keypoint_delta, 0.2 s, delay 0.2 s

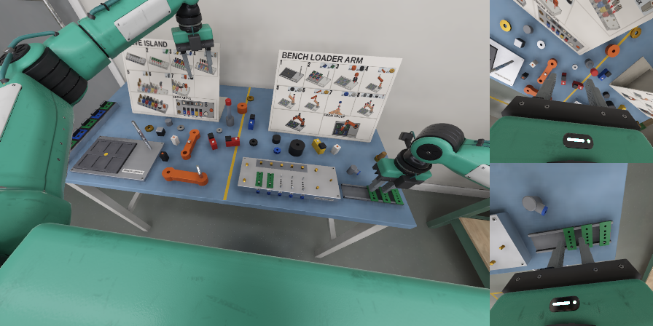R 424 504 269, 0 100 0, 99 0 -13, 29. L -153 304 611, 0 100 0, 95 0 32, 60. Base. Camera 548, 0 81 59, 100 0 0

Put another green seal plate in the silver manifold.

R498499500500500501500500501 L500500500 B500500500
